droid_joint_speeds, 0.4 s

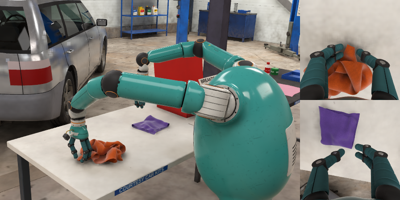R joints 102 59 -94 82 105 -77 -52, 541 -238 138, 0 0 -100, -5 100 0, 25, tips 0 -22 145, 12 20 147, -12 20 147. L joints 103 41 -121 61 -54 59 19, 582 225 23, -3 0 -100, 99 -13 -3, 32, tips 0 25 146, 12 -24 147, -12 -24 147. Torso joints 476. Base. Camera -278 1293 717, 43 -85 -30, -89 -46 4

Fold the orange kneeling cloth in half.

[0.00, 0.00, 0.00, 0.00, 0.00, 0.00, 0.00, 0.80, 0.000, 0.000, 0.000, 0.000, 0.000, 0.000, 0.000, 0.000, 0.000, -0.03, -0.01, 0.00, -0.02, 0.00, -0.01, -0.01, 0.78, 0.000, -0.011, 0.001, 0.000, 0.010, 0.000, 0.000, 0.010, -0.001, 0.000, 0.000, 0.000, 0.000]
